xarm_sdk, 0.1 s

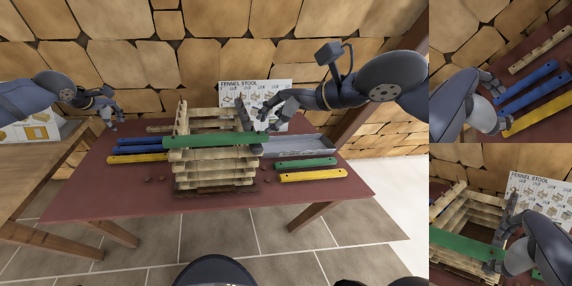R 452 -149 326, -3 53 -85, 100 6 0, 42, tips 15 18 125, 23 75 126, 6 75 125, -10 41 66, -21 39 59. L 591 375 223, 0 0 -100, -100 -7 0, 42, tips 15 -18 124, 23 -75 125, 6 -75 125, -10 -41 66, -21 -40 59. Base. Head -1 45. Camera 131 -1 569, 71 -1 -71, -2 -100 0
right.set_servo_cartesian([452.3, -149.4, 326.1, 180.0, -31.9, 93.6])
right.set_gripper_position(373)
right.move_thumb(14.9, 18.1, 124.5)
right.move_index(23.3, 75.5, 125.7)
right.move_middle(6.1, 75.0, 125.4)
right.move_ring(-9.9, 40.5, 65.8)
right.move_little(-21.3, 39.0, 59.3)
left.set_servo_cartesian([590.6, 375.2, 223.2, -179.9, 0.0, -86.3])
left.set_gripper_position(368)
left.move_thumb(14.7, -18.3, 124.2)
left.move_index(23.2, -74.8, 125.3)
left.move_middle(5.9, -74.8, 125.2)
left.move_ring(-9.6, -40.8, 65.8)
left.move_little(-20.9, -39.6, 59.1)
base.move(0.0, 0.0, 0.0)
head.move(-0.9, 45.1)

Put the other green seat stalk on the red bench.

right.set_servo_cartesian([452.3, -149.5, 326.3, 179.9, -31.9, 93.6])
right.move_thumb(14.8, 18.3, 124.5)
right.move_index(23.2, 75.4, 125.7)
right.move_middle(5.8, 75.5, 125.8)
right.move_ring(-9.9, 40.5, 65.9)
right.move_little(-21.0, 39.1, 59.3)
left.set_servo_cartesian([584.4, 357.4, 273.0, -180.1, 0.1, -86.3])
left.set_gripper_position(370)
left.move_thumb(14.8, -17.9, 124.2)
left.move_middle(5.9, -74.9, 125.2)
left.move_little(-20.7, -39.6, 59.2)
